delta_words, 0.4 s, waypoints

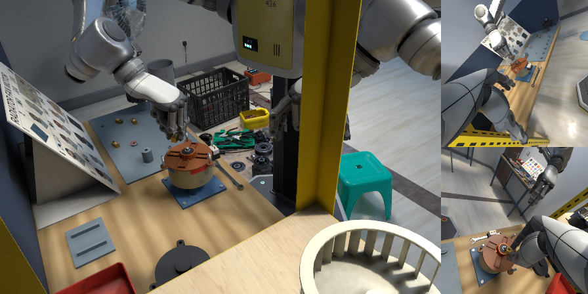R -135 406 656, 1 100 0, 93 -1 -37, 0, tips 17 39 134, 18 62 136, 7 49 68, -11 47 60. L 140 366 566, 0 100 0, 99 0 -15, 104, tips 9 10 133, 26 -112 134, 7 -112 135, -11 -43 71. Base. Camera 553, -5 56 82, 100 8 0

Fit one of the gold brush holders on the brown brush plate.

R right 11 down 10 near 27 tipnear 1 ccw 3 close 1t503510497i502490497m500500500r500500500 L left 1 up 1 close 1t500499501i500500500m500499500r500500500 B500500500
